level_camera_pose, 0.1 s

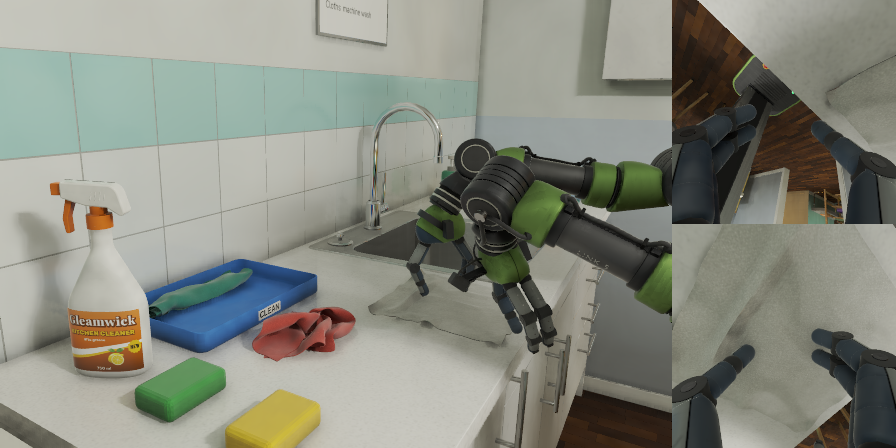R 204 345 947, 11 99 2, 97 -11 19, 57, tips 0 -38 146, 12 36 147, -12 36 147. L 284 339 730, 37 93 -8, -12 14 98, 55, tips 0 37 145, 12 -36 147, -12 -36 147. Base. Camera 381, 0 24 97, 100 -1 0
R551586487511599502597489519057t500500500i500500500m500500500 L571585433537593492488514598055t500500500i500500500m500500500 B500500500

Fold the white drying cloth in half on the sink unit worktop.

R559583487503600502599496512060i500503500m500503500 L571582436528596500477507597061t500504500i500498500m500497500
